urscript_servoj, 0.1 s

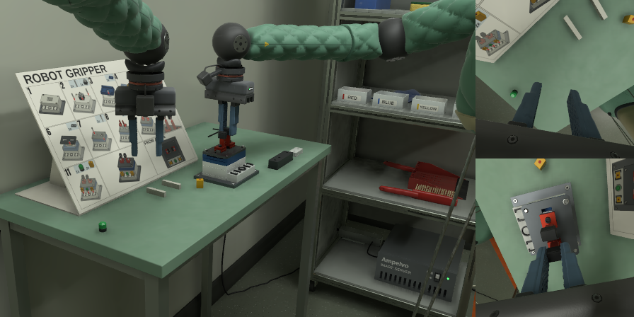R joints 69 8 -86 93 -111 91 -29, 673 214 915, 0 0 -100, 92 39 0, 17. L joints 93 80 -114 121 78 -71 14, 581 482 932, 0 0 -100, -49 -87 0, 35. Torso joints 775. Base. Camera -243 906 1224, 74 -59 -32, -61 -79 4
servoj([1.2015, 0.1456, -1.5090, 1.6227, -1.9420, 1.5865, -0.5101]) # right
rq_move(216) # right
servoj([1.6168, 1.3915, -1.9958, 2.1060, 1.3658, -1.2384, 0.2375]) # left
rq_move(173) # left
set_torso([0.775])
set_base([0.000, 0.000, 0.0000])

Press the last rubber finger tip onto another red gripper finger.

servoj([1.1999, 0.1461, -1.5102, 1.6224, -1.9437, 1.5845, -0.5099]) # right
rq_move(255) # right
set_base([0.000, 0.000, -0.0004])
